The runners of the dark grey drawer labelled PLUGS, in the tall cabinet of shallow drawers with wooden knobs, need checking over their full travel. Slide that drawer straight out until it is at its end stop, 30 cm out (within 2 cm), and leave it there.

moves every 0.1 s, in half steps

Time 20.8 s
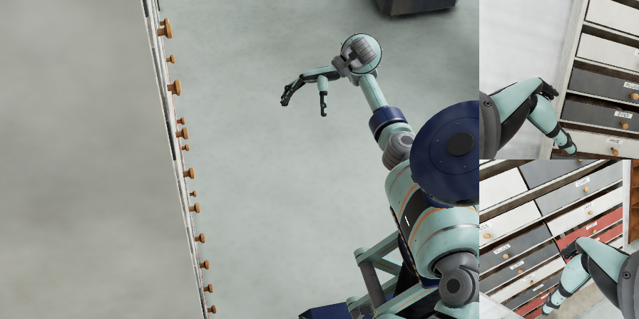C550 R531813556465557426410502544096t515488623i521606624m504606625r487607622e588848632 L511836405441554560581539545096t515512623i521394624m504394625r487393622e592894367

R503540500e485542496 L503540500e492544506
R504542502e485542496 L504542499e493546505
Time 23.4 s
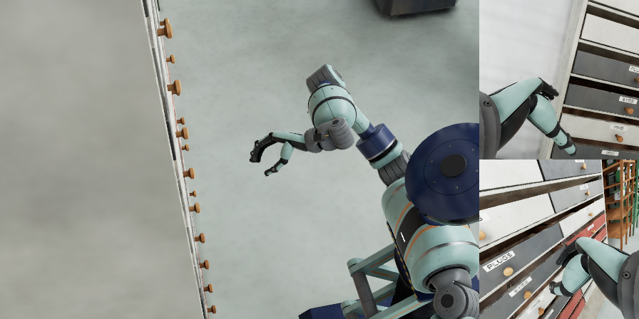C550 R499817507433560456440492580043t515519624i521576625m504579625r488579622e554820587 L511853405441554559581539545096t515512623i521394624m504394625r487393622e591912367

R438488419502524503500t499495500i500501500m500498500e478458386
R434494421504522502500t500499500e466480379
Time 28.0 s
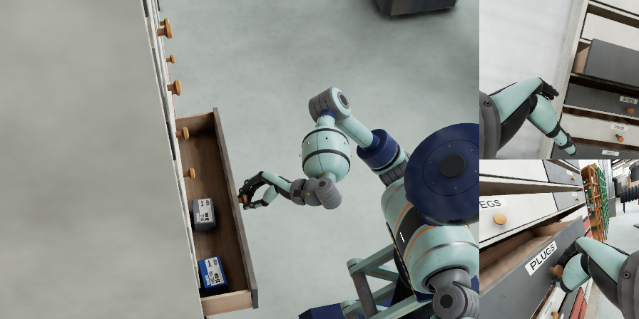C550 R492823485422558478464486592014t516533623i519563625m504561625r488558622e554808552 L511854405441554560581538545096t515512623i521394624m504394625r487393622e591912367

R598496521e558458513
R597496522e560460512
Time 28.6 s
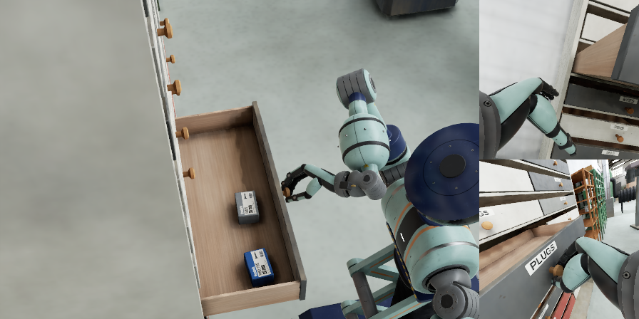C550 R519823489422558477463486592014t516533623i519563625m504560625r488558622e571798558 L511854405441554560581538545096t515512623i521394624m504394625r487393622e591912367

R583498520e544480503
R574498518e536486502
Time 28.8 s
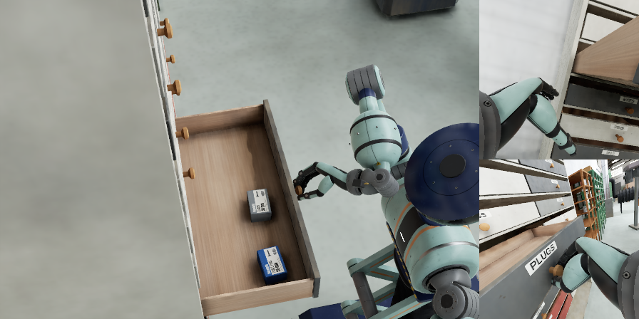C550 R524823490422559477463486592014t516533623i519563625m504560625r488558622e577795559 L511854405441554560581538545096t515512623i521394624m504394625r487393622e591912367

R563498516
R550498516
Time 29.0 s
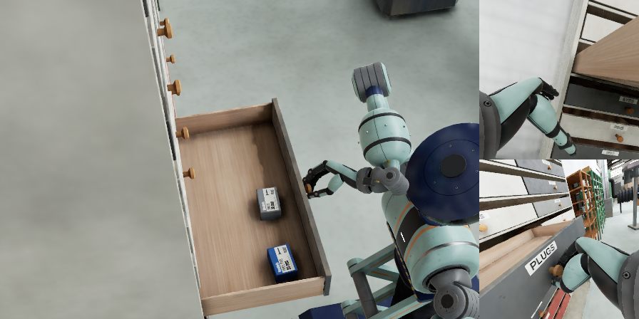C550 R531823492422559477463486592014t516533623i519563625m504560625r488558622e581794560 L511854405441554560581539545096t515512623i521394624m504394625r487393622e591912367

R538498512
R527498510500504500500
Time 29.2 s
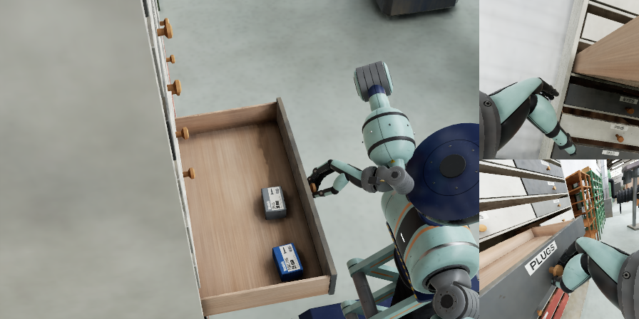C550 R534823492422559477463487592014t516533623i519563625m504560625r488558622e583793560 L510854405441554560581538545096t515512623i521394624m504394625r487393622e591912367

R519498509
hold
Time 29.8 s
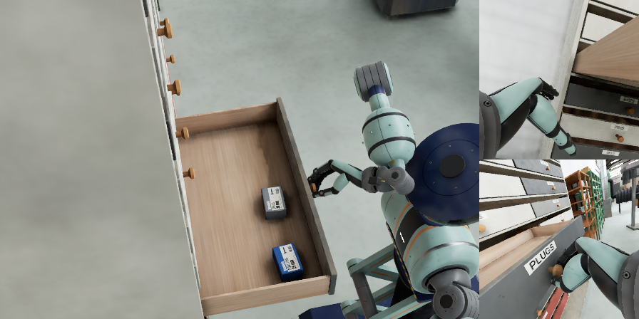C550 R534823492422559478464487592014t517533623i520564625m504560625r488558622e583793560 L510854405441554560581538545096t515512623i521394624m504394625r487393622e591912367

R519496509t499499500i499500500m500501500
Rr500501500
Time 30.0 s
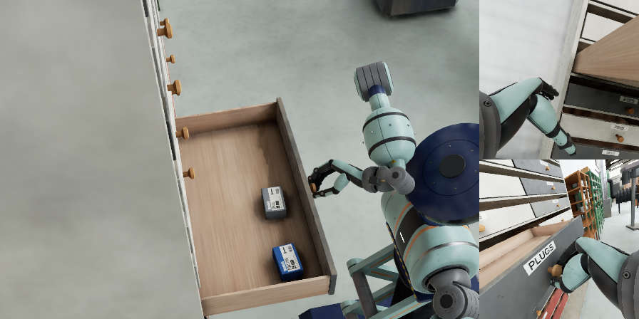C550 R534823493422559478464487592018t518530624i520567626m504561625r488558622e583793560 L510854405441554560581538545096t515512623i521394624m504394625r487393622e591912367

Rt499500500i499499499m500502500r500502500
Rt499501499i499498499r500502500
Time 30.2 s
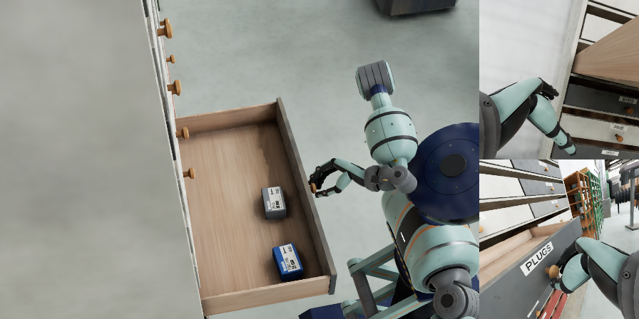C550 R536823493422559479464486592020t517530624i519567626m504562625r488559622e584793560 L511853405441554559581539545096t515512623i521394624m504394625r487393622e591912367

Rt500499499i499500499m500503500r500504500
Rt499493500i500505499m500507500r500508500
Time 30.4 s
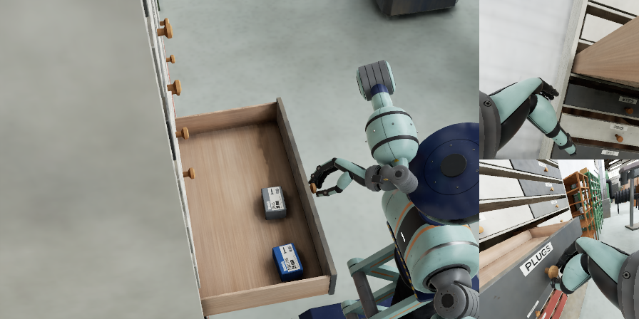C550 R536823493422559479465486593020t517530623i518567625m504563625r488560622e584793560 L511854405441554559581539545096t515512623i521394624m504394625r487393622e591912367

R503498500t499490500i501510499m500511500r500510500
R513496505500496500500t499488501i502513500m500512500r500511500
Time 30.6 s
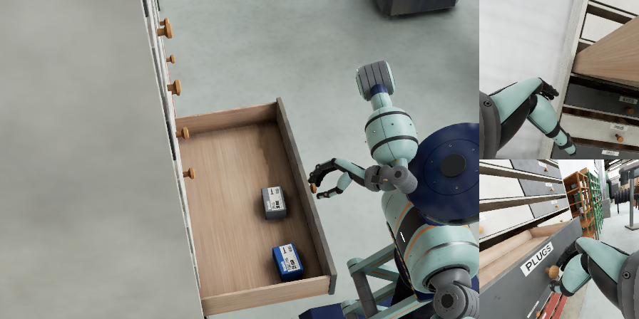C550 R536823493422559479464486592035t516523623i519574625m504571625r488568622e584793560 L511854405441554560581539545096t515512623i521394624m504394625r487393622e591912367

R525490511500492500500t499489501i502512501m500512501r500512500
R538484522500484500500t500489501i502511501m500511501r500513500
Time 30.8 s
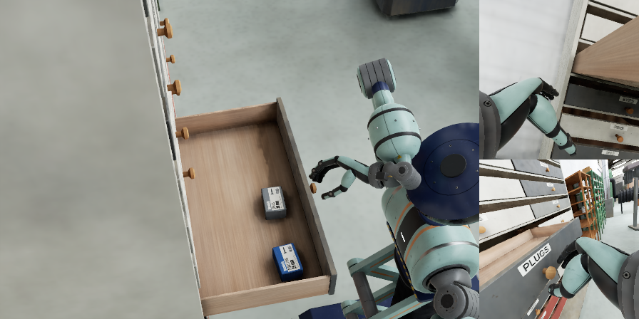C550 R539822495423559476461486591049t515516624i520582625m504578625r488575622e585793563 L511854405441554560581539545096t515512623i521394624m504394625r487393622e591912367

R549478534500480500500t500489500i501510500m500511500r500514500
R553476543500476500500t500490500i500508500m500510500r500512500
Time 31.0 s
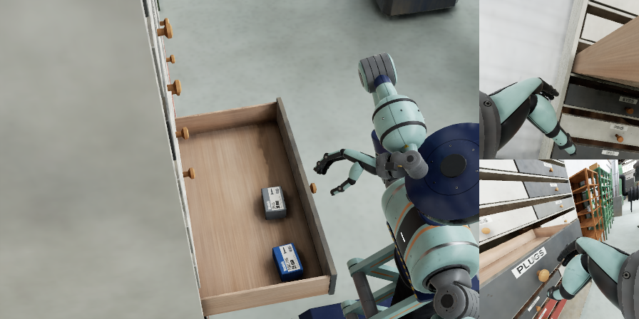C550 R543820497424559471455486588059t515511624i521587626m504583626r488582622e587794569 L511854405441554560581539545096t515512623i521394624m504394625r487393622e591912367

R549476549500476500500i500504500
R537478542500480500500i500501500m500503500
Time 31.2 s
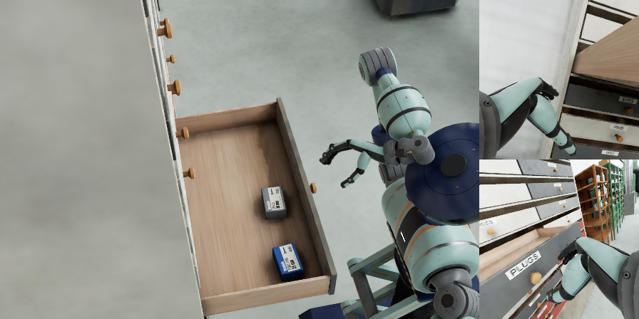C550 R548818502427559464447486584069t515505624i521591625m504589626r488589622e588796578 L511854405441554560581539545096t515512623i521394624m504394625r487393622e591912367

R525484531500486500500i500498500
R514492517502492499500
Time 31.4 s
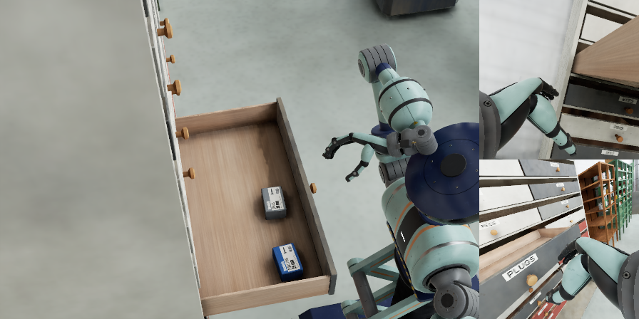C550 R551816506430559460442486580070t515504624i521590625m504589626r488589622e589798584 L511854405441554560581539545096t515512623i521394624m504394625r487393622e591912367

hold
R503498500500500500500
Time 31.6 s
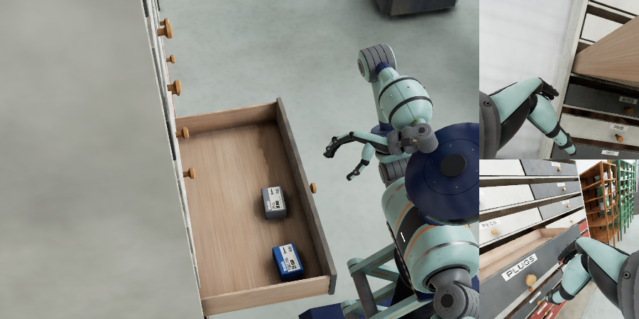C550 R551816506430559459442486580070t515504624i521589625m504589626r488589622e589799585 L511854405441554560581539545096t515512623i521394624m504394625r487393622e591912367

hold
hold
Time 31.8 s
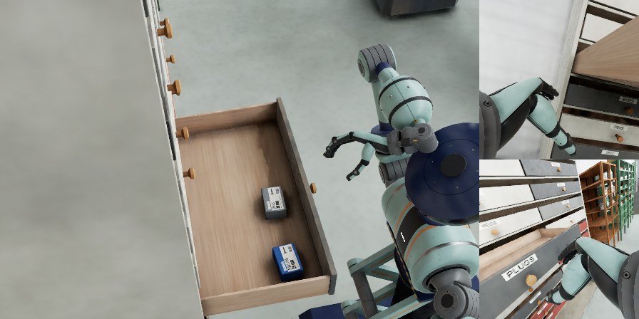C550 R551816506430559459442486580070t515504624i521589625m504589626r488589622e589799585 L511854405441554560581539545096t515512623i521394624m504394625r487393622e591912367

hold
hold
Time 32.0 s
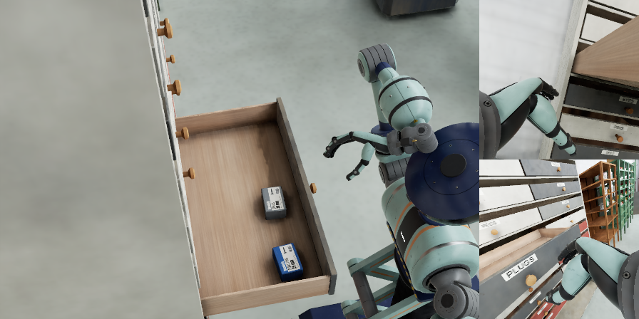C550 R551816506430559459442486580070t515504624i521589625m504589626r488589622e589799585 L511854405441554559581539545096t515512623i521394624m504394625r487393622e591912367

hold
hold
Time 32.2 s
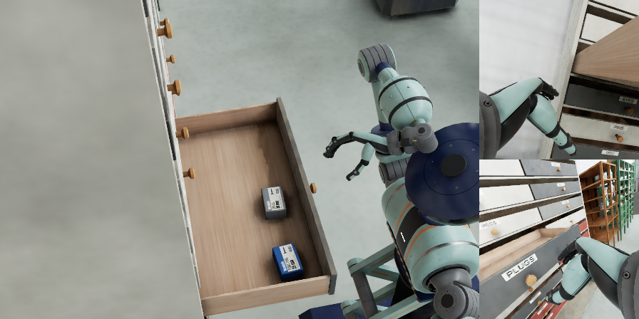C550 R551816506430559459442486580070t515504624i521589625m504589626r488589622e589799585 L511854405441554560581539545096t515512623i521394624m504394625r487393622e591912367

done
